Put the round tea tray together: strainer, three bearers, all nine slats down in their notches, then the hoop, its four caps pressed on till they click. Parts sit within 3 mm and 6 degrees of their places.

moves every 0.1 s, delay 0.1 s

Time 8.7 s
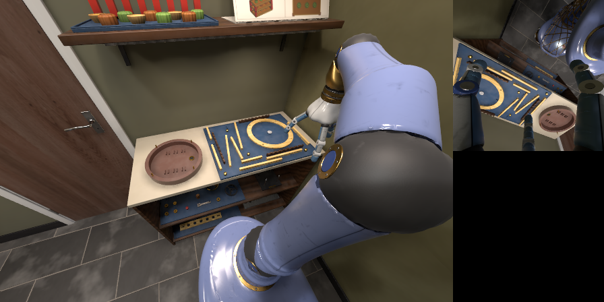C547 R572584344499600500405499469142t500418647i571541647m429541647e539532270

hold
B503499500
B511498498
B521496497
B530494496
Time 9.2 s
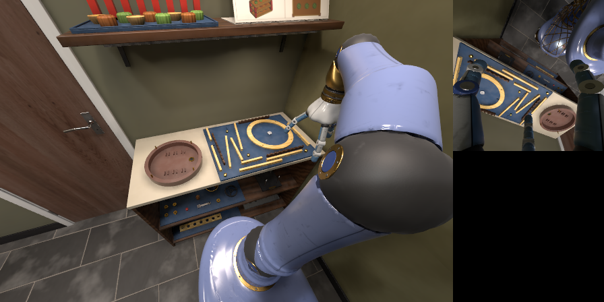C547 R572584344499600500405499469142t500418647i571541647m429541647e539532270

B537492495
B542491494
B544491493
B541492494
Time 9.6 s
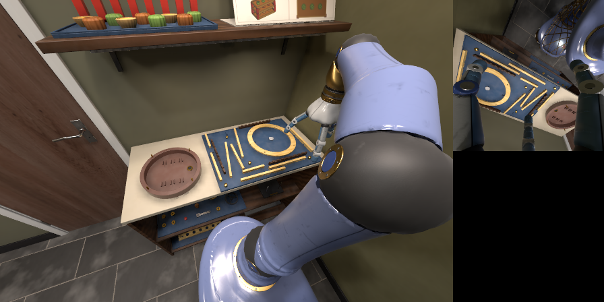C547 R572584344499600500405499469142t500418647i571541647m429541647e539532269

B537493495
B530494496
B520496497
hold
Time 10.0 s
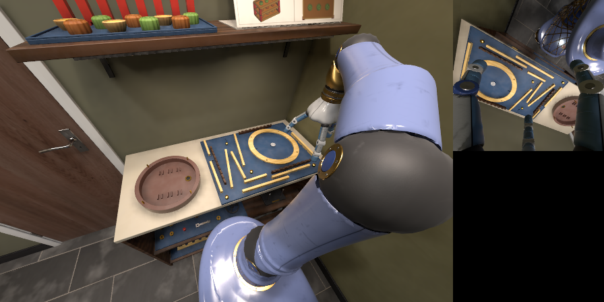C548 R572584343499600500405499469142t500418647i571541647m429541647e539532269

hold
hold
hold
hold
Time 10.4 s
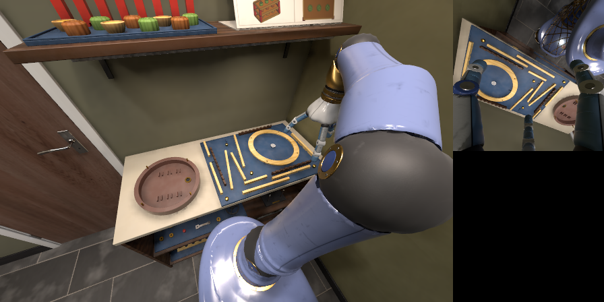C547 R572584344499600500405499469142t500418647i571541647m429541647e539532269

hold
R500507508500503500500t500503500i498499500m502499500
R500516518500507500500t500508500i493496500m507496500
R499525530500512500500t500512500i490494500m510494500
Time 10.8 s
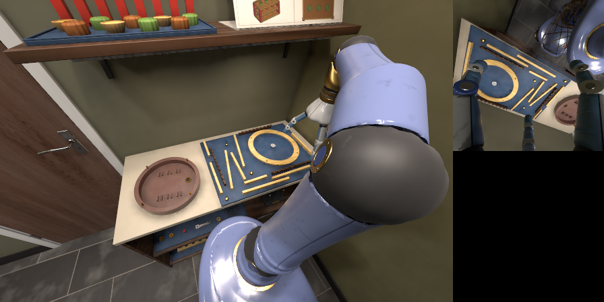C547 R572587347499600500404499473140t500422647i568539647m432539647e534531276

R500531537500515500500t500510500i491495500m509495500
R501535541500516499500t500508500i491495500m509495500
R503537541501517499500t500506500i491495500m509495500
R502538541501517500500t500505500i491495500m509495500
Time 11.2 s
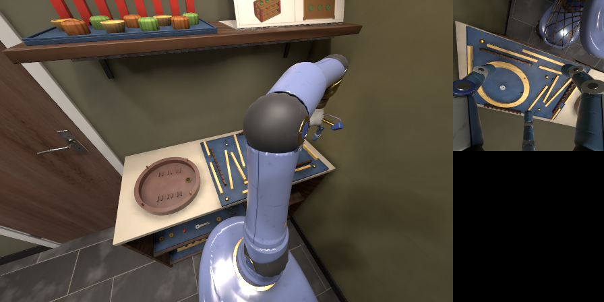C547 R573601363499600499400499495113t500434647i556532647m444532647e519538302

R501538542501517500500t500506500i491495500m509495500
R501538542501517500500t500507500i491495500m509495500
R501537541501517499500t500507500i491494500m509494500
R501537541501517499500t500508500i490494500m510494500e500531539
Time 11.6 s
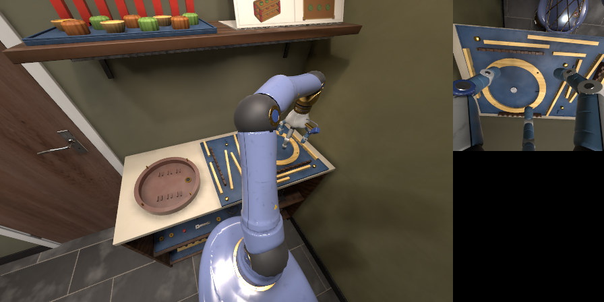C547 R573617380499600499402499519092t500442647i545526647m455526647e518549321

R501538542502517500500t500508500i490494500m510494500e502534538
R501538542502517500500t500508500i490494500m510494500
R500537541501517500500t500508500i489494500m511494500
R499537542501517500500t500510500i494497500m506497500
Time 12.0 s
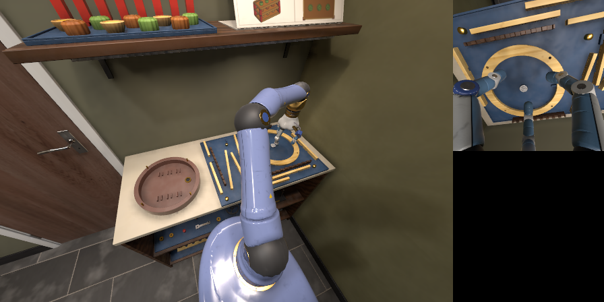C547 R574633397499600499409500542067t500452647i533519647m467519647e520564337

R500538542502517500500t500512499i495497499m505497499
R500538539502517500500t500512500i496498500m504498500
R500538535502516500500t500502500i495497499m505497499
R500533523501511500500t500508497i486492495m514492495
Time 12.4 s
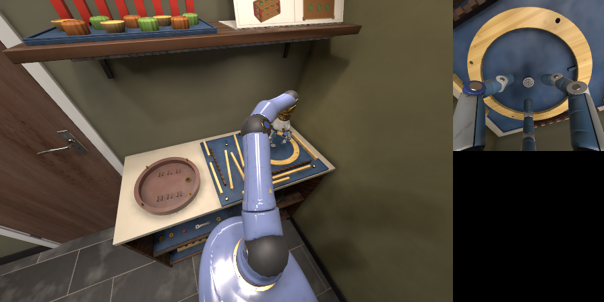C547 R574649413500600500422500562049t500465647i527516647m473516647e527581347

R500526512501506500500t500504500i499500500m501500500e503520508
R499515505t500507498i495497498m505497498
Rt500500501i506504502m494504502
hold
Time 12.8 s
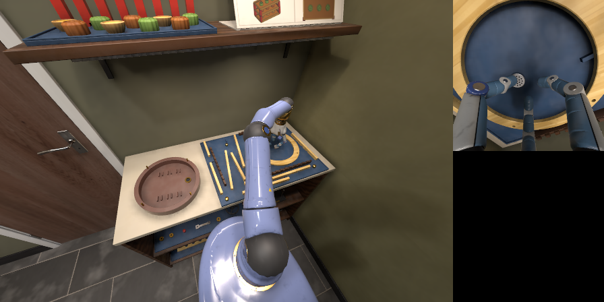C547 R574657416500600500425500566037t500470645i522513645m478513645e529587349

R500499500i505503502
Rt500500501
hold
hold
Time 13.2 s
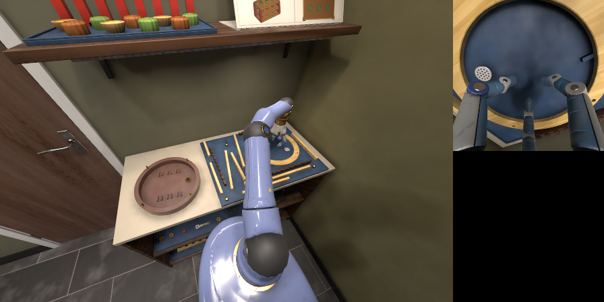C547 R574656416500600500425499566045t500469647i526516647m474516646e528586349

hold
R509496496
R519491492
R531487487
R536488484
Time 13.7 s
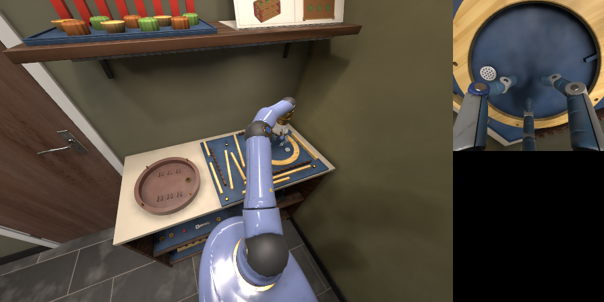C547 R580654414500600501425499566045t500469647i526516647m474516646e532584348

R529498487
R517509492
R506511497
R502505499
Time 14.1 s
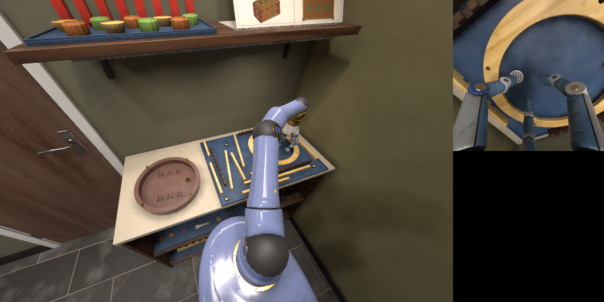C547 R590655409499600500425499566045t500469647i526516647m474516646e537584348

hold
hold
hold
R507492497501500498500
R513487494502500496500
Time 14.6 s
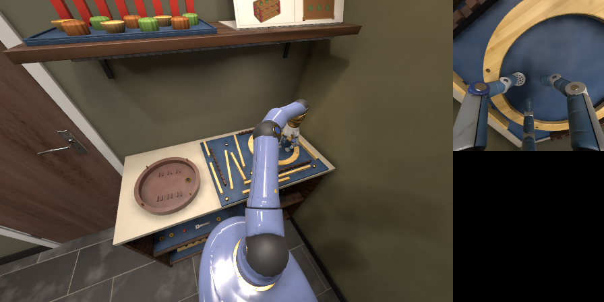C547 R590655409500600501425500566045t500469647i526516647m474516646e537584348

R512495494
R508508496501500498500e497504502
R504510499
hold
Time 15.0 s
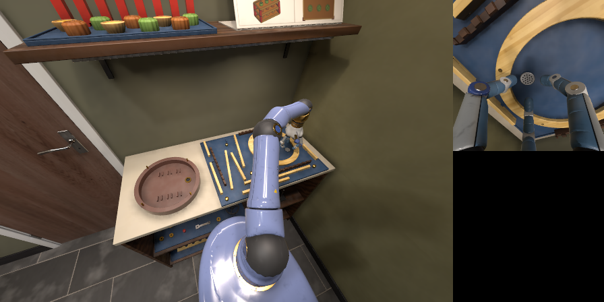C547 R594654407504600503425501566045t500469647i526516647m474516646e536583347

R501500500
hold
hold
hold
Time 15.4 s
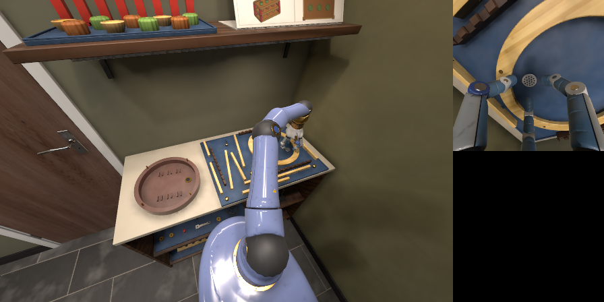C547 R595655407504600503425501566045t500469647i526516647m474516646e536584348

R500507500500499499500
R500514501
R500515501
R500512500
